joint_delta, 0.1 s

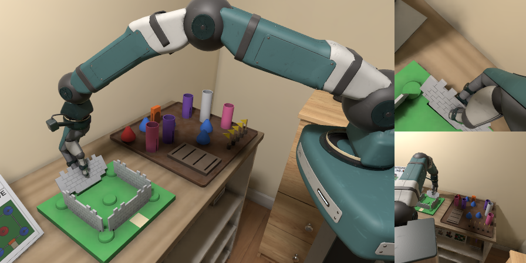R joints 14 68 59 47 19, 680 -123 59, -42 31 -85, 73 -45 -52, 1, tips 15 39 124, 21 55 125, 5 55 125. Torso joints 741. Base. Camera 402 454 557, -4 -86 -51, -100 -1 9

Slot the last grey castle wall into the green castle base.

R499507495497501499t501504499i500497499m500498499 B500500500
